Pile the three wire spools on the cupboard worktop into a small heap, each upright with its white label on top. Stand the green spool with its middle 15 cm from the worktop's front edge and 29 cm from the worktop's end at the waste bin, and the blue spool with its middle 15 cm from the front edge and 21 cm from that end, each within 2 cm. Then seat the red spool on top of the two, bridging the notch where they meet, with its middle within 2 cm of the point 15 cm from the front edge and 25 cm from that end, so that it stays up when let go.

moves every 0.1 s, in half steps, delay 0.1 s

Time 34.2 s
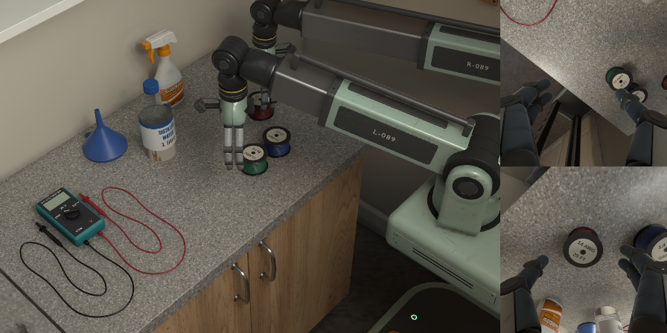C545 R497808625493600498529500404093t500445645i512555647m488554646e524747617 L484781546502600500506500600095t500557645i512444646m488444647e506725537

R498566501t500505500i500488500m500488500
R500546500t500503500i500488500m500487500
Rt500504500i500488500m500488500
Rt500507500i500488500m500488500
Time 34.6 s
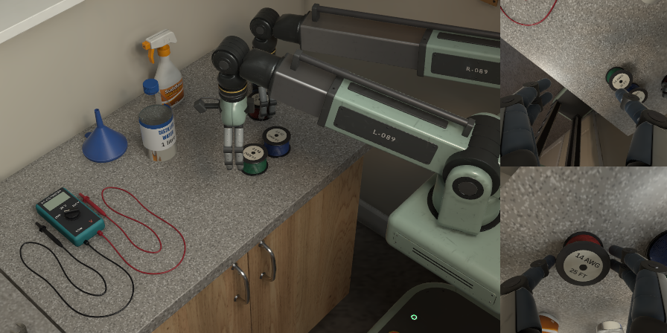C545 R497817625493600498529500404074t500450645i512541647m488541646e523755617 L483781546502600500506500600095t500557645i512444646m488444647e506725537

Rt500509500i500488500m500488500
Rt500509500i500490500m500490500
Rt500509500i500495500m500499500
Rt500501500i500499500m500499500
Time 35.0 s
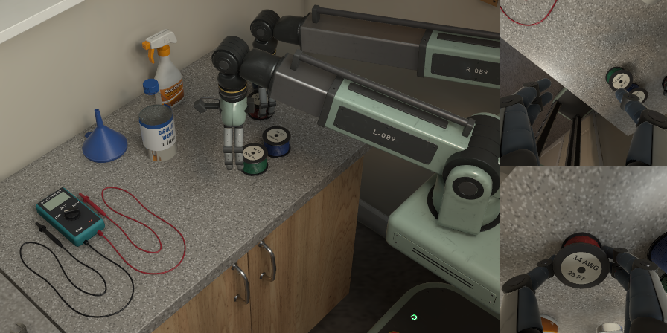C545 R497817625493600498529500404057t500458646i512532647m488532647e524755617 L483781546502600500506500600095t500557645i512444646m488444647e506725537

R501494502t500505500i500495499m500495499
R500474500t500509499i500491498m500490498
R502448499t500512499i500489498m500489498
R502410499t500512499i500488498m500488498
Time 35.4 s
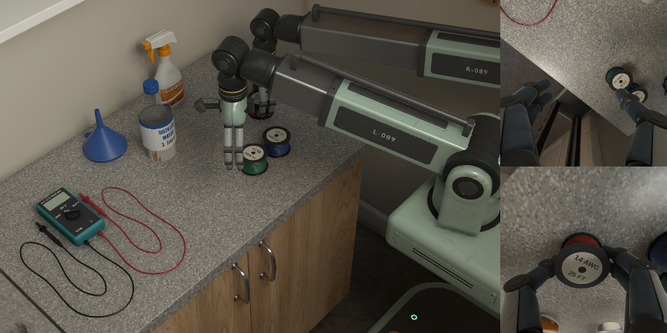C545 R497814625493600498529500404054t500460645i512532647m488531647e524752617 L483781546502600500506500600095t500557645i512444646m488444647e506725537

R502388499
R500406500t500511498i500488497
R500444500
hold
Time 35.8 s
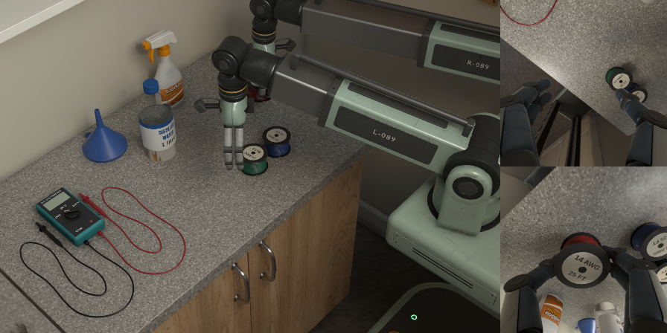C545 R497799625493600498529500404053t500460645i512531647m488531647e524740617 L483781546502600500506500600095t500557645i512444646m488444647e506725537

hold
hold
R504498467
R506498431
R507498389
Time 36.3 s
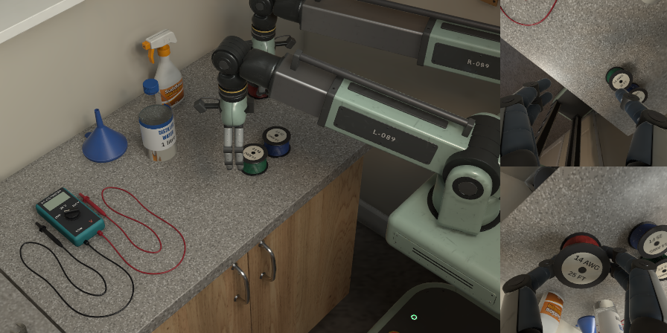C545 R497799623493600498529500404053t500460645i512531647m488530647e524740613 L483781546502600500506500600095t500557645i512444646m488444647e506725537

R507498368
R508500357
R507502355
R507510362
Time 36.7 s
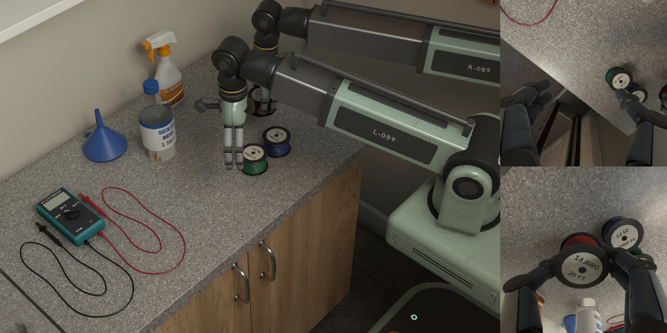C545 R498799602493600499529501404053t500460645i512531647m488530647e527740594 L483781546502600500506500600095t500557645i512444646m488444647e506725537

R507520376
R505532415
R504538453
R502528485
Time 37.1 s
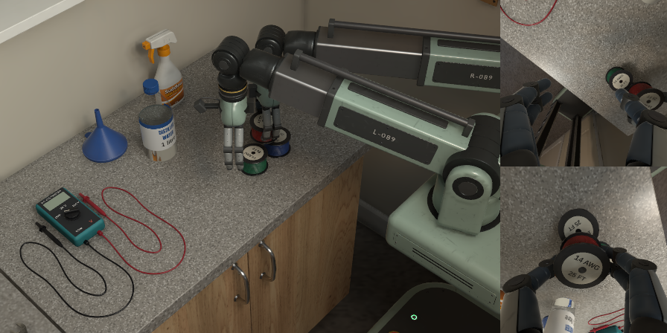C545 R500803583493600499529501404053t500460645i512531647m488530647e528744580 L483781546502600500506500600095t500557645i512444646m488444647e506725537

R501516496
hold
hold
hold
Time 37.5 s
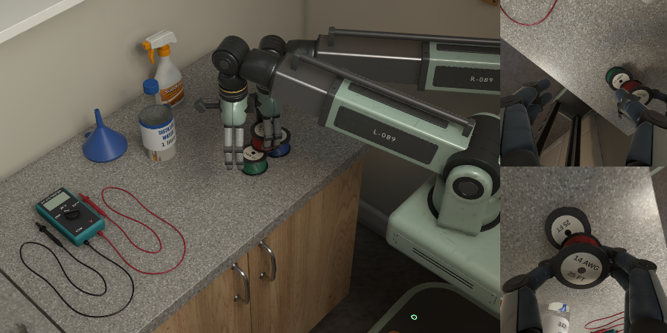C545 R500806582493600498529500404053t500459645i512530646m488530647e528745580 L484781546502600500506500600095t500557645i512444646m488444647e506725537

hold
Rt500511499i500491498m500491498
R501506502t500505500i500496499m500496499
Rt500499500i500501500m500501500
R501504502t500497500i500502500m500502500
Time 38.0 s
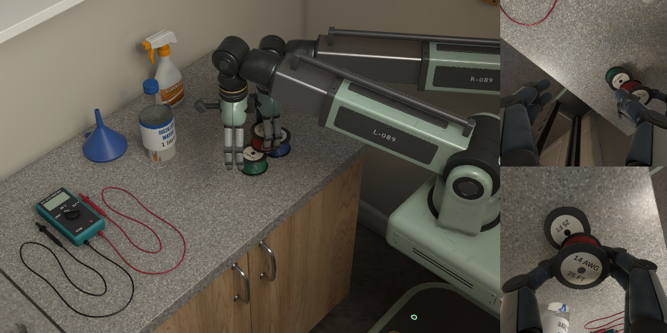C545 R500806582493600498529500404055t500459645i512531646m488531646e528746580 L484781546502600500506500600095t500557645i512444646m488444647e506725537

R503498501t500496500i500504500m500504500
R503488501t500488500i500517500m500518500
R503464501t500478500i500525500m500526500
R504438501t500485500i500520500m500520500
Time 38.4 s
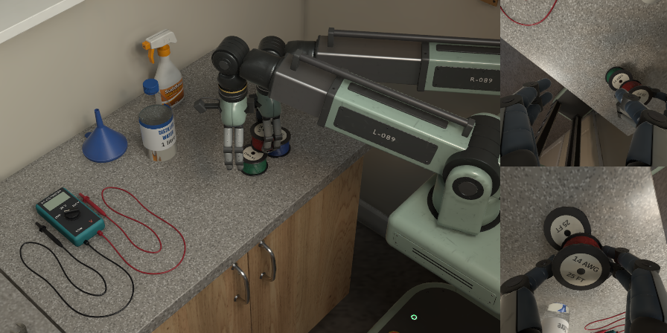C545 R500806582493600498529500404073t500451645i512540647m488540647e528745580 L483781546502600500506500600095t500557645i512444646m488444647e506725537

R516414497t500496500
R532402490i500503500
R562414478t500504500
R587432469
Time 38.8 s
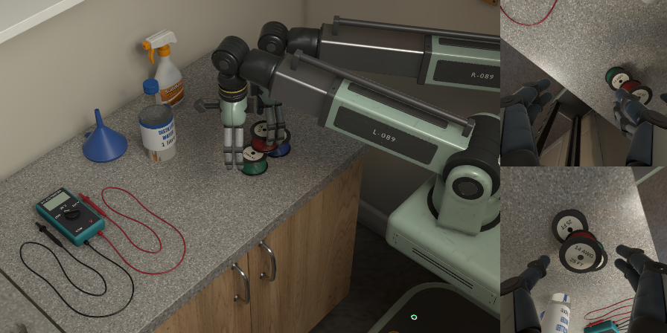C545 R503793581493600498529500404096t500442645i512556647m488555647e533733578 L483781546502600500506500600095t500557645i512444646m488444647e506725537

R606450463
R609460461
R602468464
R587472469
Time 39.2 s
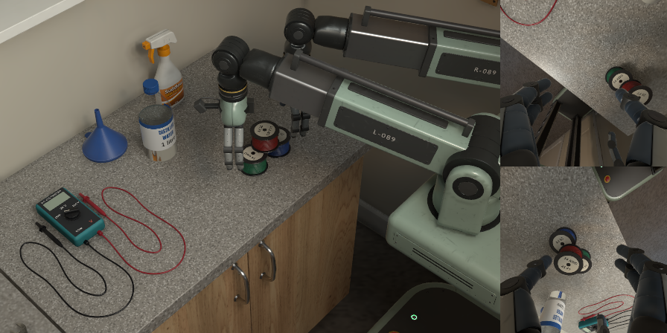C545 R519784576492600498529501404095t500443645i512556647m488556647e550727573 L484781546502600500506500600095t500557645i512444646m488444647e506725537

R557482480
hold
hold
hold
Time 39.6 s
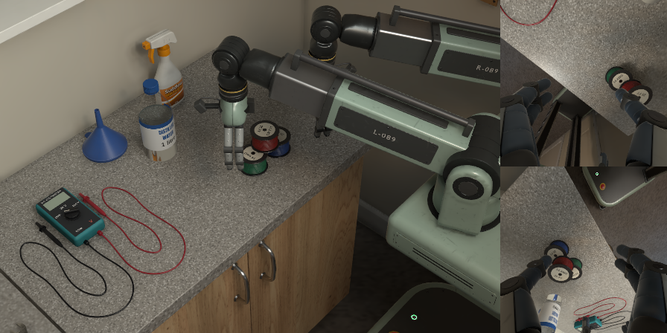C545 R528781572493600498529501404095t500443645i512556647m488556647e556726571 L484781546502600500506500600095t500557645i512444646m488444647e506725537

hold
hold
hold
hold
